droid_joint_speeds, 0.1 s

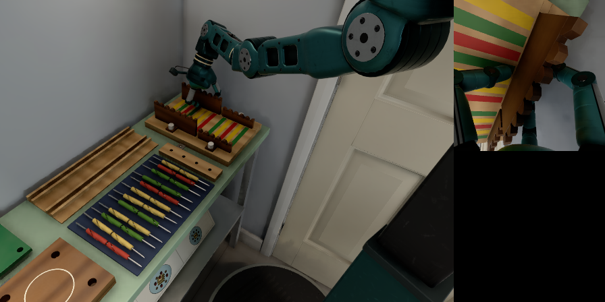R joints 11 53 34 24 -95 61, 644 -91 45, 16 -23 -96, 26 -93 27, 43, tips 0 -35 141, 24 14 153, -23 13 153. Torso joints 653. Base. Camera -108 453 653, 54 -50 -67, -60 -79 10

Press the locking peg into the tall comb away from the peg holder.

[0.00, -0.04, 0.17, 0.00, -0.12, 0.05, 0.70, 0.000, 0.000, 0.000, 0.000, 0.000, 0.000, 0.000, 0.000, 0.000, 0.000, 0.000, 0.000, 0.00]
